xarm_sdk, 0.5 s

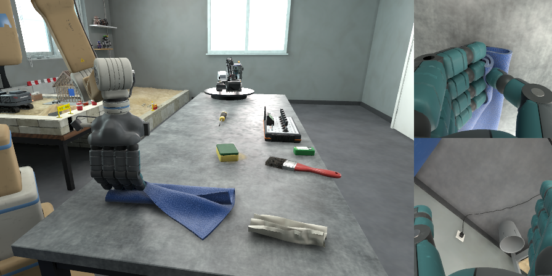R 662 -242 178, 0 0 -100, 0 100 0, 156, tips 0 -96 181, 43 93 184, 14 93 184, -14 93 184, -43 93 184. L 374 322 46, 0 -1 -100, -79 62 -1, 0, tips 0 18 179, 43 -6 183, 14 -6 183, -14 -6 183, -43 -6 183. Camera 1003 144 368, -78 54 -32, 57 82 0
right.set_servo_cartesian([661.9, -241.6, 177.8, -179.9, -0.2, -180.0])
right.set_gripper_position(850)
right.move_thumb(0.0, -95.8, 180.6)
right.move_index(42.7, 92.9, 183.7)
right.move_middle(14.2, 92.9, 183.7)
right.move_ring(-14.2, 92.9, 183.7)
right.move_little(-42.7, 92.9, 183.7)
left.set_servo_cartesian([374.3, 321.9, 46.3, -179.5, -0.2, -128.0])
left.set_gripper_position(0)
left.move_thumb(0.0, 18.5, 179.0)
left.move_index(42.7, -6.1, 183.2)
left.move_middle(14.2, -6.2, 183.2)
left.move_ring(-14.2, -6.2, 183.2)
left.move_little(-42.7, -6.1, 183.1)

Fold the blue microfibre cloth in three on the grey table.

right.set_servo_cartesian([661.7, -241.5, 178.0, -179.9, -0.1, -180.0])
left.set_servo_cartesian([367.5, 327.7, 53.9, -179.2, 0.5, -128.1])
left.set_gripper_position(226)
left.move_thumb(0.0, 36.8, 180.2)
left.move_index(42.7, -31.2, 183.1)
left.move_middle(14.2, -32.2, 183.1)
left.move_ring(-14.2, -32.2, 183.1)
left.move_little(-42.7, -31.2, 183.1)
